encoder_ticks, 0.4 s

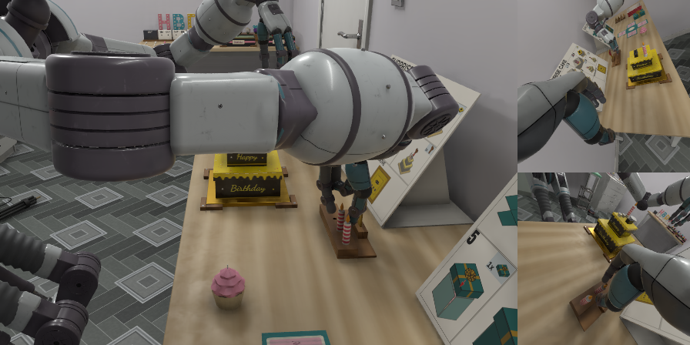R joints -45 127 75 82 133 -84 -94, 745 -309 842, 0 0 -100, -46 89 0, 16, tips 21 33 153, 23 83 154, 9 54 92. L joints 99 49 -31 104 94 -95 -21, 716 240 1004, 0 0 -100, -37 93 0, 68, tips 22 -14 153, 30 -102 155, 6 -102 154. Torso joints 272. Base. Camera 487 -1012 1239, 14 91 -40, 99 -15 0
1534,3490,2906,2982,3563,1091,977,16,21,33,153,23,83,154,9,54,92,3172,2600,1693,3226,3114,969,1812,68,22,-14,153,30,-102,155,6,-102,154,272,0,0,2048

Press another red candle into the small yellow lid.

1532,3490,2905,2981,3563,1094,975,13,21,36,153,23,81,154,9,54,93,3172,2600,1693,3226,3114,969,1812,68,21,-14,153,30,-102,155,6,-102,154,272,0,0,2048
